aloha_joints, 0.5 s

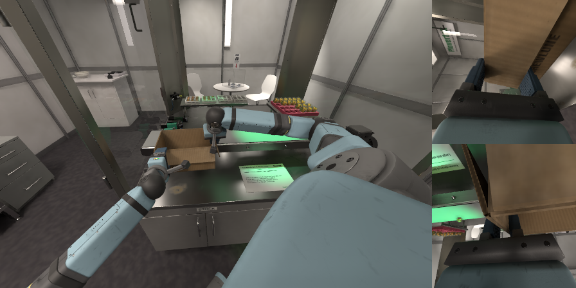R joints 33 74 -34 121 51 -93 79, 510 -505 940, 34 -32 -88, 67 74 -2, 18. L joints 53 -5 -76 85 -13 -45 153, 583 -272 932, 74 -66 -17, -13 11 -98, 66. Torso joints 230. Camera 124 -67 1318, 53 -63 -57, -76 -65 0
[0.920, -0.087, -1.327, 1.492, -0.220, -0.787, 2.671, 0.70, 0.572, 1.295, -0.590, 2.119, 0.886, -1.619, 1.374, 0.19, 0.230]

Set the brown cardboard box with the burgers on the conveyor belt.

[1.046, -0.210, -1.276, 1.138, -0.135, -0.593, 2.656, 0.59, 0.780, 1.106, -0.637, 1.805, 0.835, -1.639, 1.141, 0.00, 0.230]
